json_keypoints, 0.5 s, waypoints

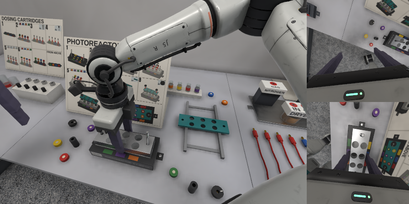R 412 -58 58, 0 0 -100, 78 -63 0, 59. L 495 225 185, 0 0 -100, -15 -99 0, 128. Base. Head -25 43. Camera 146 -35 449, 67 -31 -68, -42 -91 0
{"right": {"points": [412.1, -57.7, 178.1, 381.3, -33.2, 58.0, 442.4, -82.8, 58.1]}, "left": {"points": [495.4, 225.4, 305.1, 484.1, 151.8, 185.4, 506.7, 298.1, 184.8]}, "base": [0.0, 0.0, 0.000], "head": [-0.435, 0.743]}

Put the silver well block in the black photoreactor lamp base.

{"right": {"points": [411.4, -57.6, 179.0, 376.4, -29.7, 58.9, 446.0, -86.2, 59.0]}, "left": {"points": [495.0, 226.1, 305.4, 484.0, 152.3, 185.8, 506.3, 298.6, 185.1]}, "base": [-0.1, 0.0, 0.000]}
